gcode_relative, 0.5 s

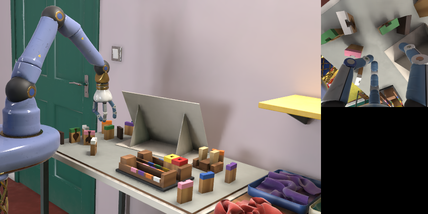R 497 31 137, 7 0 -100, 53 -85 4, 46, tips 0 -11 146, 61 35 147, -9 5 147. Base. Camera -631 -1349 574, 73 65 -20, 68 -74 6

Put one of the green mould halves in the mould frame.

G91 G1 X36.9 Y38.3 Z-23.9 A0.1 B-0.7 C0.4 S45.6
